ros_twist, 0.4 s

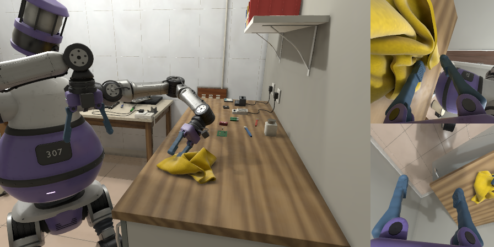R 437 81 1096, 0 0 -100, 0 100 0, 100. L 413 380 939, 17 -79 -59, 12 -58 81, 36. Camera 1106 -39 1340, -79 53 -32, 55 83 1

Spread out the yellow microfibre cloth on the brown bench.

right_twist: {linear: {x: 0.000, y: 0.000, z: 0.000}, angular: {x: 0.00, y: 0.00, z: 0.00}}
right_gripper: {position: 0.100}
left_twist: {linear: {x: 0.002, y: -0.028, z: 0.022}, angular: {x: -0.24, y: -0.06, z: 0.00}}
left_gripper: {position: 0.036}
